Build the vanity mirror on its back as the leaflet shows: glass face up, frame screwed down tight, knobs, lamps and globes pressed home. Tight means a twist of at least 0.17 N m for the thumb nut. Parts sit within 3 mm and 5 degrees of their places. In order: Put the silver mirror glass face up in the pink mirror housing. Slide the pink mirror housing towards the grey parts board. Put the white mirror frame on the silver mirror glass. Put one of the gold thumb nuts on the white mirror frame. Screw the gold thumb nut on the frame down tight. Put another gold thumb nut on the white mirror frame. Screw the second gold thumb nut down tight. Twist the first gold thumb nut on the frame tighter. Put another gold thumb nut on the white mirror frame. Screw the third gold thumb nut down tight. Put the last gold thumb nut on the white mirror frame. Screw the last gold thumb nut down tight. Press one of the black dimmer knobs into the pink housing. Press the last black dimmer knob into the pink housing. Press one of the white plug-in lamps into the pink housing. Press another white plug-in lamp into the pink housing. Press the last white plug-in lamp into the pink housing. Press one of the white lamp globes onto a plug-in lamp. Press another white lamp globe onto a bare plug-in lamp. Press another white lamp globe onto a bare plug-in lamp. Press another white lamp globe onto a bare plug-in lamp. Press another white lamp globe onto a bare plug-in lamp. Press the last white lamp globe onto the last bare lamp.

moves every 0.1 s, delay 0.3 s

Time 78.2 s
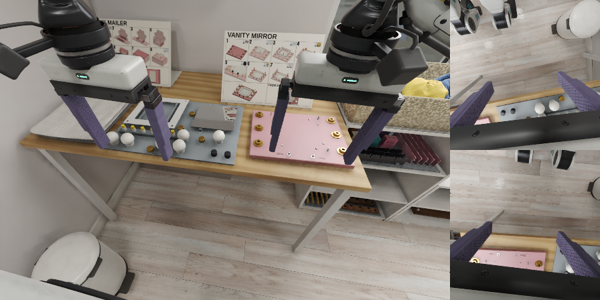C547 R540570311500600499403500524128e598531273 L455569314500600500403500525128e391488277

hold
B501500503
B505500512
B509500525
B514500537
R499500501 L499500500 B518501548
L499500500 B521501557
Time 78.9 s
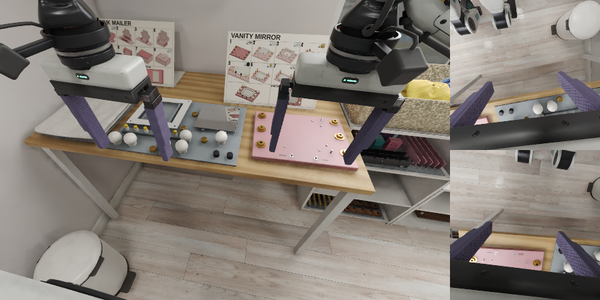C547 R540570311500600500403500524128e599531272 L455569314500600500403500525128e392489278

B523502564
R499500500 B526502569
B527502573
B527502575
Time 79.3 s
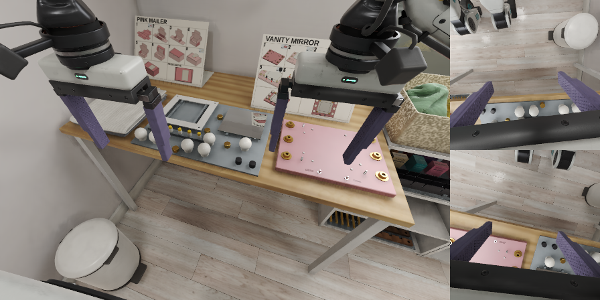C547 R540570311500600499403500524128e599531269 L454569314500600500403500525128e392489278

B527502574
L499500499 B526501571
B524501566
L500500500 B522501560
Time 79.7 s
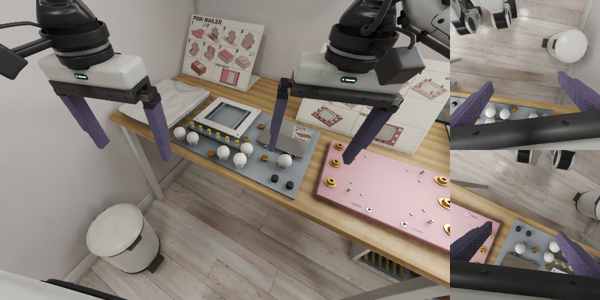C547 R540570311500600499403500524128e598531274 L455569314500600500403501525128e391489277

B519501552
B515501541
B511501530
R501500499 L501499499 B507500518
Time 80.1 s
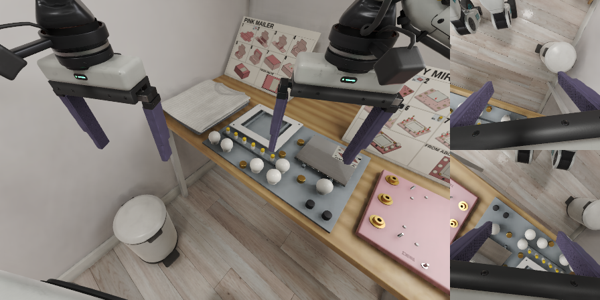C547 R540570311500600499403500524128e598531273 L454569314501600500403501525128e391489277

hold
L502500500 B503500493
L501500500 B508500480
R501500501 B514500467
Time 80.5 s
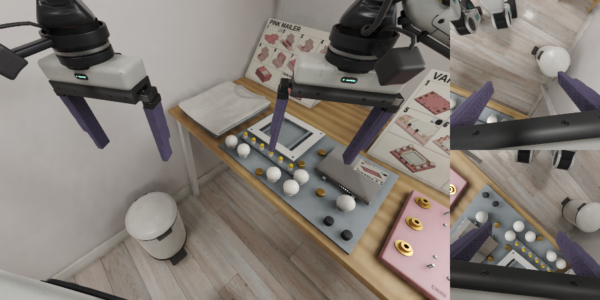C547 R540570311500600499403500524128e598531273 L455569314500600500403501525128e391489277

R502501501 L501501502 B518499456
L501500501 B522499446
R501500499 B526498437
L501500500 B528498431
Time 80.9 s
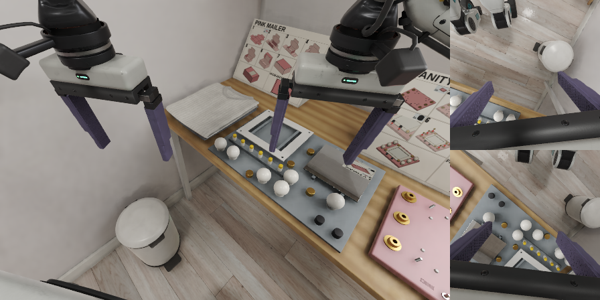C547 R540570311500600500403500524128e598531273 L455569314500600500403500525128e391488277

B529498428
B529498426
L500500500 B529498427
B528498430
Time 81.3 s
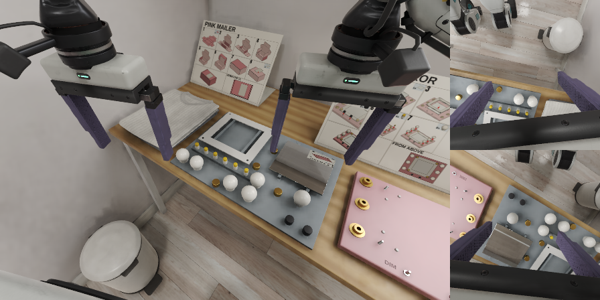C547 R541570311500600500403500524128e599531273 L455569314500600499403500525128e391488277

B526499436
B523499444
B519499454
B514499464
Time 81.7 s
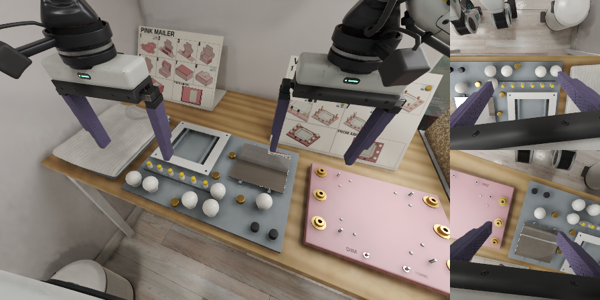C547 R540570311500600499403500524128e597531274 L455569314500600499403500525128e390488273

L499500499 B509500476
R499499500 B504500489
L498500499
R499500500
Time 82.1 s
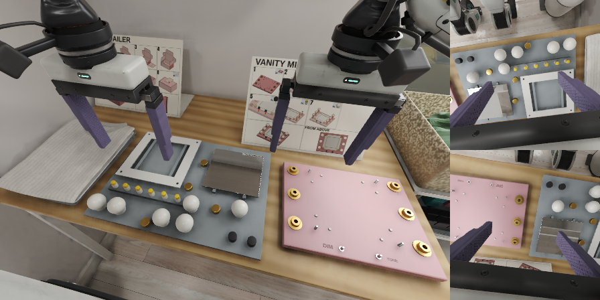C547 R540570311500600499403500524128e598531273 L455569314500600499403500525128e391488277

hold
hold
hold
B502500492
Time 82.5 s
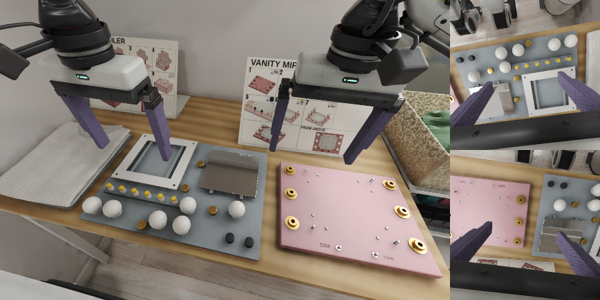C547 R540570311500600499403500524128e598531273 L455569314500600500403500525128e391488277

B507500475
B512500458
R502501501 B514499449
L501500501 B514499450
B511500460
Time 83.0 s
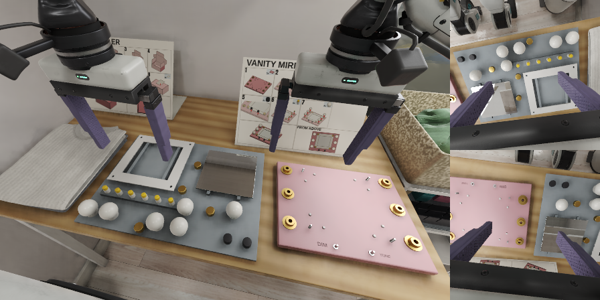C547 R540570311500600500403500524128e600531272 L455569314500600500403501525128e393489280

B506500477
hold
R499499499 L499500498
L499500499
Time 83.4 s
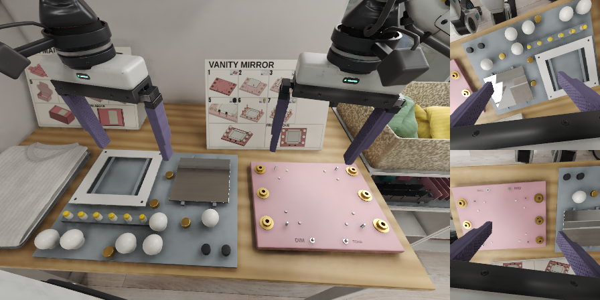C547 R540570311500600499403500524128e598531273 L455569314500600499403500525128e391488278

hold
hold
hold
hold
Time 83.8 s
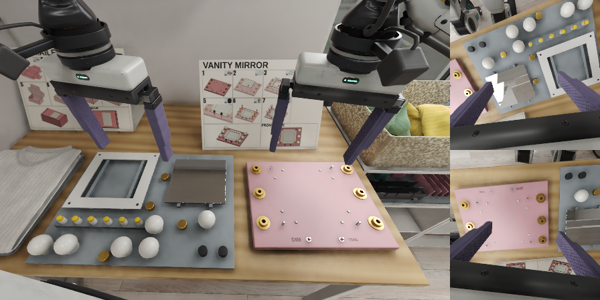C547 R540570311500600499403500524128e598531273 L455569314500600500403500525128e391488277

hold
L498500501
L494499503501499500500
L489497505e493501493
L485496507502499499500e491501490
L482496508502499499500e488503487
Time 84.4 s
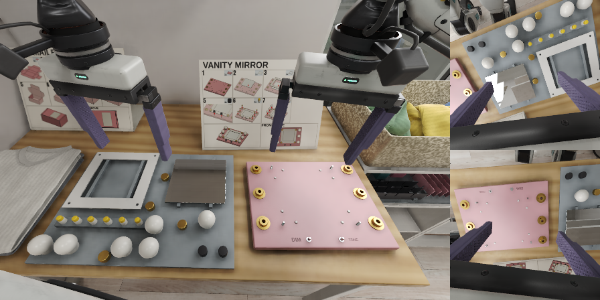C547 R540570311500600499403500524128e598531273 L454569314500600500403500525128e391489277

L478497508503498499500e487506486
L475497509503498499500e485507484
L473497508503499498500e484509483
L471498508502499498500e482512482
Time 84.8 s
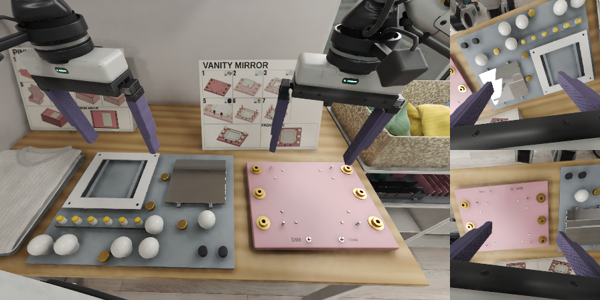C547 R540570311500600499403500524128e598531273 L446567318502600504403501523128e385491271

L470501507502499497500e482515482
L470504505502500497500e481519481
L472506503502501496500e482522483
L475509503501502496500e483525485
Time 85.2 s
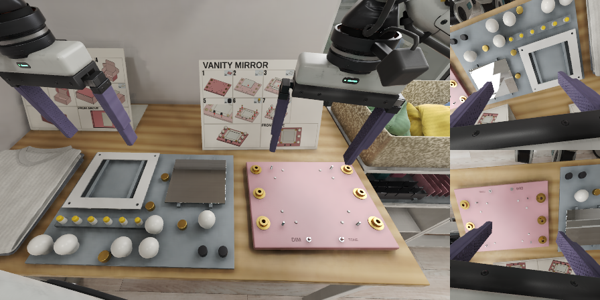C547 R540570311500600499403500524128e598531273 L435567321506600507402505521128e379495266

L479513502501504495500e485527488
L483517501501506495500
L489520500500508495500
L496522501500510495500e491533501
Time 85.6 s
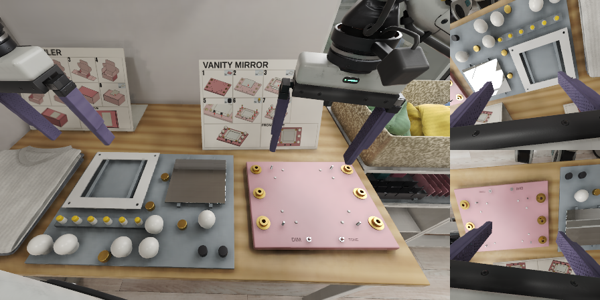C547 R540570311500600499403500524128e598531273 L422571323515598509404513525128e368508257

L503523502500512495500e493536505
L509524502501514495500e497535510
L514524502501515496500e499534514
L519521504501517497500e503531519
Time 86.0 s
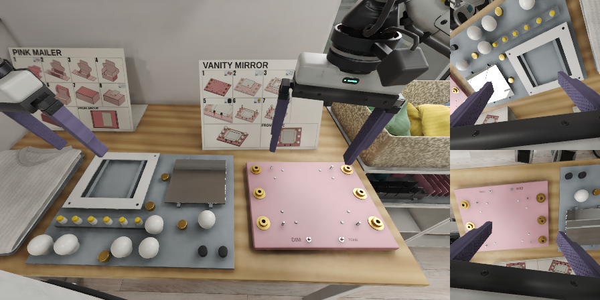C547 R540570311500600500403500524128e598531273 L420580324525597506411521540128e364524256

L523520505502519498500e506527523
L526518505502520499500e508524525
L527515505503521500500e511517527
L527512506504522501500e513511528
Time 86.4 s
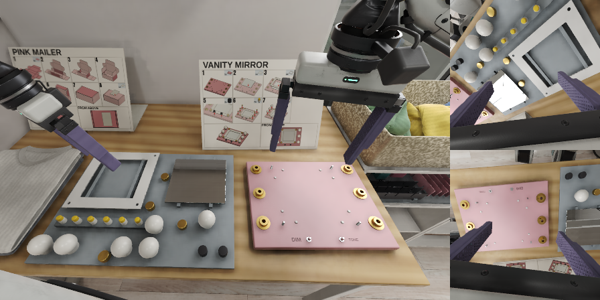C547 R540570311500600499403500524128e598531273 L428591325531595500426525562128e365538264

L526510506504521502500e514507528
L524508506504521504500e515504527
L521505506505520505500e516500526
L519504506505519505500e516496524
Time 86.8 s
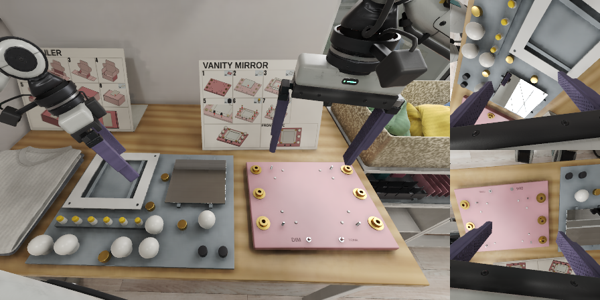C547 R540570311500600499403500524128e598531273 L438596327530595495447521582128e369543273

L516502506504518506500e515494522
L513500506504516506500e515491520
L510499506504514506500e513491516
L507499506504513506500e512490514
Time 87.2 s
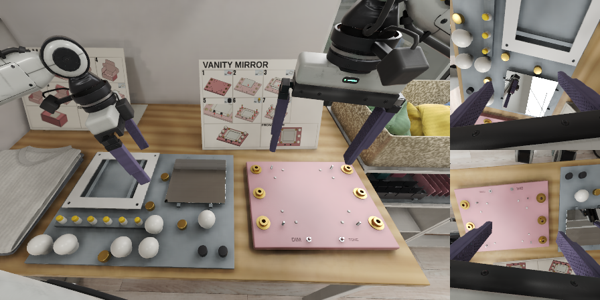C547 R540570311500600499403500524128e598531273 L447598330521598494473512596128e377543285

L505499506504511506500e511490512
L504498506504509505500e508492509
L503498504503507504500e507493507
L502499503502505503500e505495506
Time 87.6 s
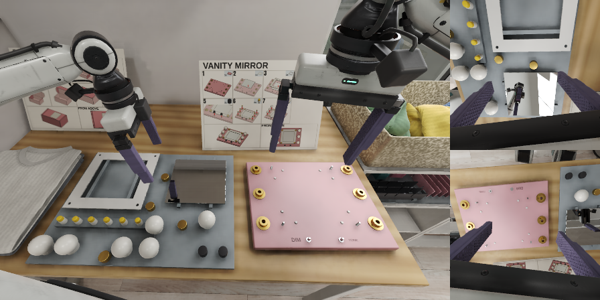C547 R540570311500600499403500524128e598531273 L451598334509600497496504600128e384538294

L501499502501504502500e504497504
Le503498502
hold
hold
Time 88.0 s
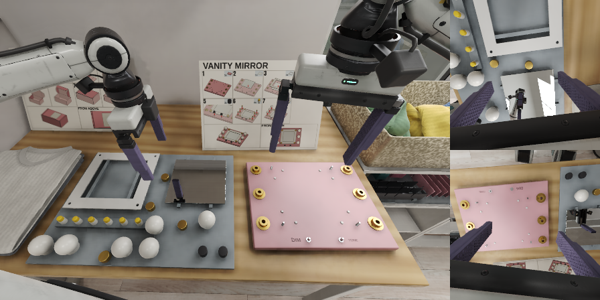C547 R540570311500600499403500524128e598531273 L453597335503600499505500600128e387536296

R497502502500503500500
R494505504500507500500e496496502
R490508506500512500500e495491502
R487509508500515501500e493489503
R486511508500516501500e493489503
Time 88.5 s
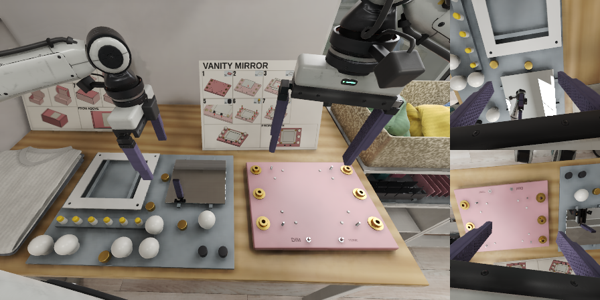C547 R539571312500600499404500527128e597530274 L453597335503600499505500600128e387536296

R486512508500516501500e492489503
R486511509500516501500e490490504
R486511509500515500500e489496505
R486510508500515500500
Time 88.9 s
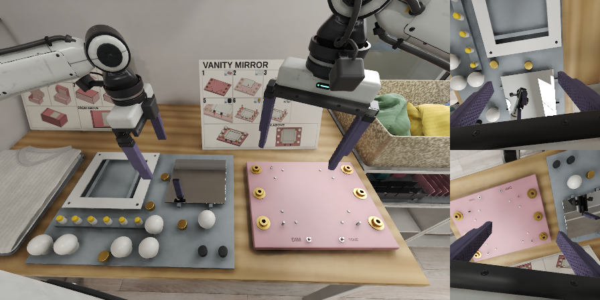C547 R535575315500600499411500546128e595526275 L453597335503600500505500600128e387536296

R486511508500516501500
R486511508500516501500
R486511509500516501500
R486511509500516501500
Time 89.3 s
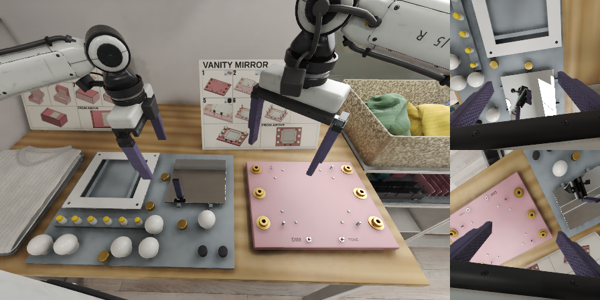C547 R528580319499600499427500568128e589524278 L453597335503600499505500600128e387536296

R487511508500516500500
R486511508500515500500
R486511509500515501500
R486511509500516501500
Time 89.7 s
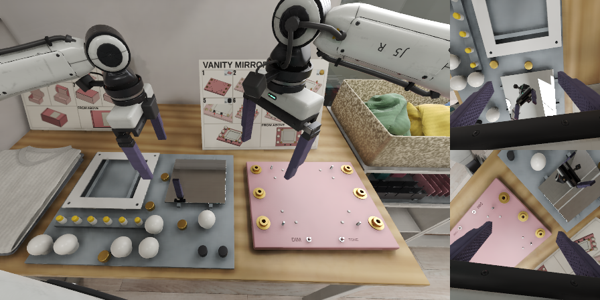C547 R522584322498600499444500583128e584526280 L453597335503600499505500600128e387536296

R486511509500516500500
R486511509500515500500
R486510509501515501500
R486510509501516501500
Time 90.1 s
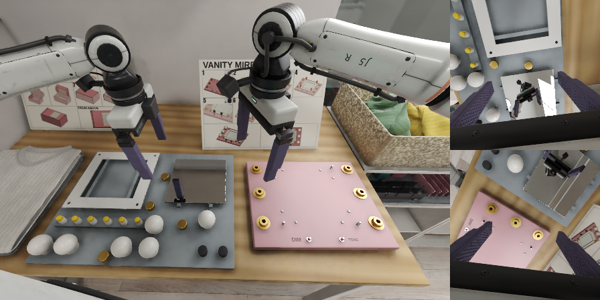C547 R515590327497600498469500595128e576529283 L452597335503600499505500600128e387536296

R487511509500516500500
R489509507500512500500
R492506505500508500500
R497503502500505500500
